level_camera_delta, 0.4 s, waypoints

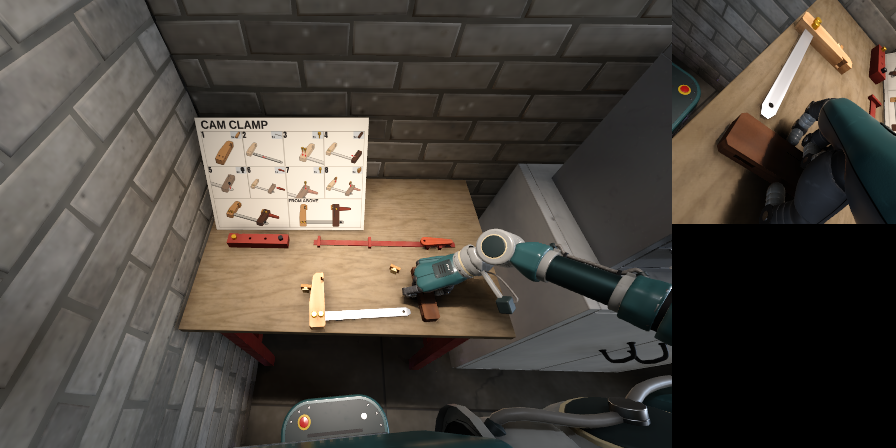R 213 670 253, -1 100 3, -100 -1 -8, 27, tips 17 18 107, 17 74 108, 7 45 63, -10 43 56, -22 42 51. Base. Head -5 55. Camera 676, 0 82 57, 100 0 0

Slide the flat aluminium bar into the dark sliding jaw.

R500497500500500500503t498498499i499504500m500499511r500498505l501498505 B499500500
